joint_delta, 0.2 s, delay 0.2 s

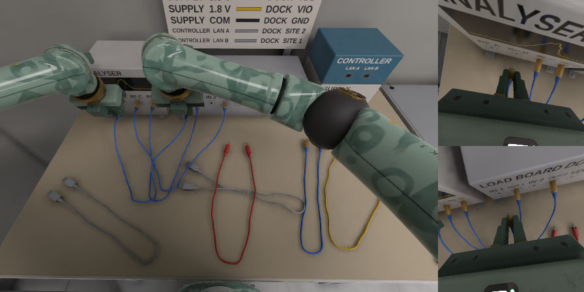R joints 82 -6 -76 72 84 -114 109, 554 89 91, 40 -1 -92, 1 -100 1, 11. L joints 85 54 -86 99 87 -82 73, 581 296 57, 40 1 -92, 0 -100 -1, 11. Torso joints 306. Base. Head 0 54. Camera 153 0 472, 59 0 -80, 0 -100 0

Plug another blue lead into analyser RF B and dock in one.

R500500500500500500500489 L505488504480507497489489 B500500500 E500499
